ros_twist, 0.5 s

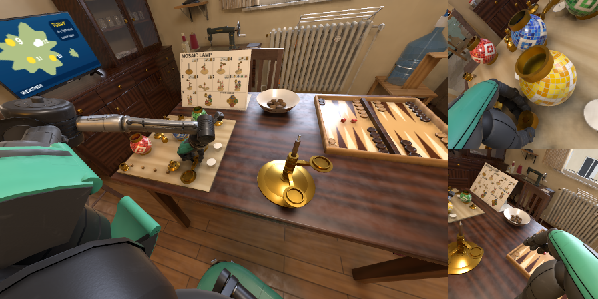R 512 -229 346, -10 37 -92, 73 66 19, 96, tips 15 -12 123, 21 106 124, 4 106 125, -13 107 122, -28 104 102. L 385 413 25, 0 0 -100, 10 -99 0, 19, tips 15 -30 124, 23 -66 125, 5 -62 125, -10 -40 61, -21 -40 55. Base. Head 35 37. Camera 154 51 476, 52 46 -72, 57 -81 -11

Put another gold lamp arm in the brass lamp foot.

right_twist: {linear: {x: 0.000, y: 0.000, z: 0.000}, angular: {x: 0.00, y: 0.00, z: 0.00}}
right_gripper: {position: 0.096}
right_thumb: {thumb_x: 0.000, thumb_y: 0.000, thumb_z: 0.000}
right_index: {index_x: 0.000, index_y: 0.000, index_z: 0.000}
right_middle: {middle_x: 0.000, middle_y: 0.000, middle_z: 0.000}
right_ring: {ring_x: 0.000, ring_y: 0.000, ring_z: 0.000}
right_little: {little_x: 0.000, little_y: 0.000, little_z: 0.000}
left_twist: {linear: {x: 0.001, y: 0.000, z: 0.009}, angular: {x: 0.00, y: 0.00, z: 0.00}}
left_gripper: {position: 0.004}
left_thumb: {thumb_x: 0.000, thumb_y: 0.000, thumb_z: 0.000}
left_index: {index_x: 0.000, index_y: 0.000, index_z: 0.000}
left_middle: {middle_x: 0.000, middle_y: 0.000, middle_z: 0.000}
left_ring: {ring_x: 0.000, ring_y: -0.002, ring_z: -0.006}
left_little: {little_x: -0.002, little_y: -0.002, little_z: -0.006}
cmd_vel: {linear: {x: 0.000, y: 0.000}, angular: {z: 0.000}}
head: {pan: 0.00, tilt: 0.00}
